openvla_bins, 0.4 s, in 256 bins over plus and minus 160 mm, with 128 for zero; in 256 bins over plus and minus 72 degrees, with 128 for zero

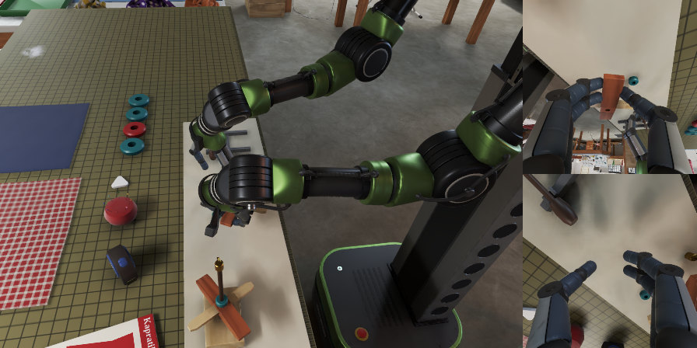R -124 -14 961, 3 69 73, 88 33 -34, 38, tips 0 -28 146, 12 27 147, -12 27 146. L -68 90 816, 7 43 90, -95 -26 20, 20, tips 0 21 145, 12 -16 146, -12 -16 145. Base. Camera 712, 4 -72 -70

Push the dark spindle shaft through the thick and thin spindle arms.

128 111 141 147 115 110 76 128 128 128 128 128 128 128 128 128 128 128 128 128 128 128 10 128 128 128 128 128 128 128 128 128 128 128 128
